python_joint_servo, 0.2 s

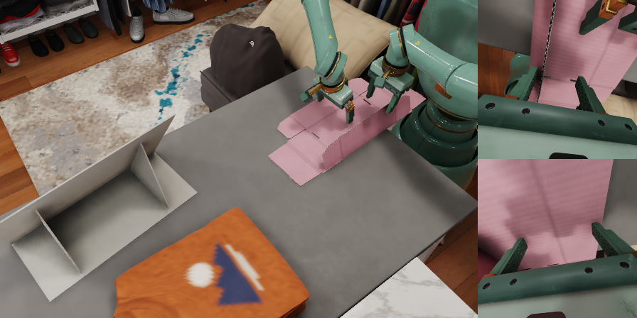R joints 102 32 -114 96 -102 90 30, 453 -144 17, -31 -1 -95, 5 -100 0, 110. L joints 102 0 -102 105 114 -92 135, 369 -57 66, 1 -5 -100, 5 -100 5, 65. Torso joints 256. Base. Camera 1216 447 925, -36 -51 -78, -82 57 0
right.servo_j([1.788, 0.553, -1.987, 1.681, -1.772, 1.562, 0.520])
right.gripper.move(0.110)
left.servo_j([1.782, 0.008, -1.779, 1.837, 1.981, -1.600, 2.364])
left.gripper.move(0.065)
torso.move(0.256)
base.move(0.000, 0.000, 0.000)

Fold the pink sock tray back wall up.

right.servo_j([1.782, 0.555, -1.988, 1.679, -1.773, 1.557, 0.522])
left.servo_j([1.765, -0.016, -1.785, 1.805, 1.967, -1.594, 2.356])
left.gripper.move(0.062)
